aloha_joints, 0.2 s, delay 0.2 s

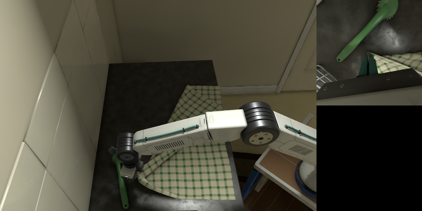R joints 46 50 61 0 68 -163, 775 -583 59, 0 0 -100, -89 -46 0, 3. Camera 1033 -153 1096, -44 -46 -77, -69 72 -3
[0.796, 0.879, 1.070, -0.001, 1.190, -2.849, 0.03]

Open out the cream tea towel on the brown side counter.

[0.784, 0.913, 1.048, -0.001, 1.179, -2.841, 0.00]
